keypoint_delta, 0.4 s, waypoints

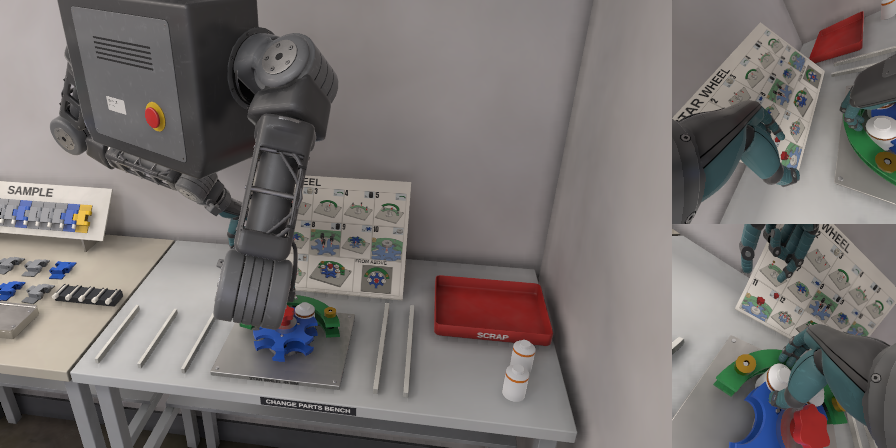R -139 795 1083, 0 100 1, 32 -1 95, 50, tips 15 15 124, 24 79 125, 7 80 126, -10 41 60. L -215 719 1215, 0 100 0, -84 0 -54, 34, tips 15 -13 125, 15 -81 126, 6 -44 74, -10 -40 66. Base. Camera 860, 0 48 88, 100 0 0

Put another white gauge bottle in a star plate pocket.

R503478498496499491504500510t500493500i500504500m500503500r500500506 L500500500503500502496500497t500500500i500500500m500500500r500500500 B500500500
